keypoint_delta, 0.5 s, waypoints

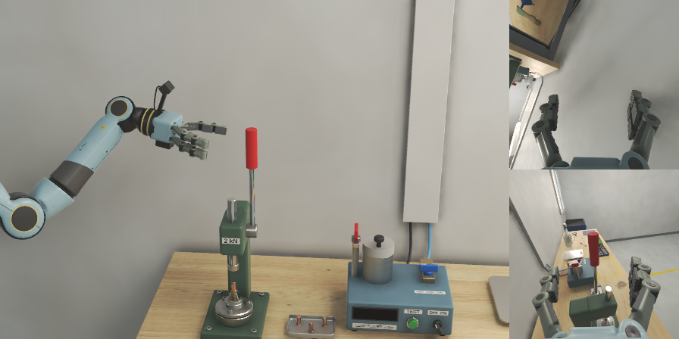R -90 638 1765, 94 18 -29, -30 1 -95, 104. L -808 924 2106, 77 54 34, -52 21 83, 104. Camera 1084, 0 37 93, 100 1 0

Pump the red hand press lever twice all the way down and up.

R535506489489500464511501535 L500500500
